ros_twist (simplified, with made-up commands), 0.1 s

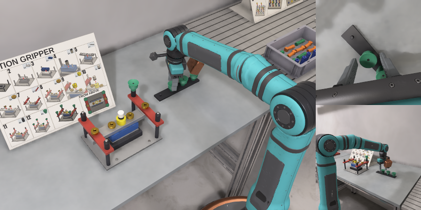R 635 -43 48, 1 0 -100, 90 -44 0, 53. Base. Camera -172 697 1031, 54 -45 -72, -60 -80 4

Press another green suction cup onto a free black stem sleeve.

twist: {linear: {x: -0.002, y: 0.001, z: -0.015}, angular: {x: 0.00, y: 0.00, z: 0.00}}
gripper: {position: 0.053}
cmd_vel: {linear: {x: 0.000, y: 0.000}, angular: {z: 0.00}}
